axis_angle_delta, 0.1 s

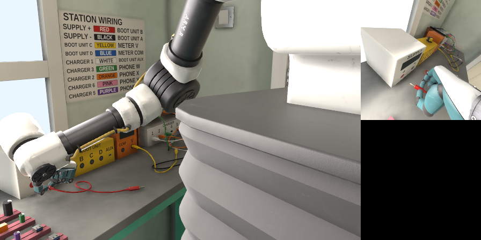R 193 -598 28, 8 -24 -97, -78 -62 9, 0, tips 19 35 106, 19 55 109, 7 45 64, -10 42 57, -22 42 52. Base. Camera 313 138 361, -55 -80 -23, -82 57 0

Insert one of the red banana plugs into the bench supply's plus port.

position: 0.5 -0.8 -0.2; rotation: 0.16 0.06 -0.98 10.7; gripper: 0.0; thumb: 0.0 0.5 -0.3; index: 0.0 -0.4 -0.2; middle: 0.0 0.0 0.0; ring: 0.0 0.0 0.0; little: 0.1 0.0 0.0
base: 0.0 0.0 0.0
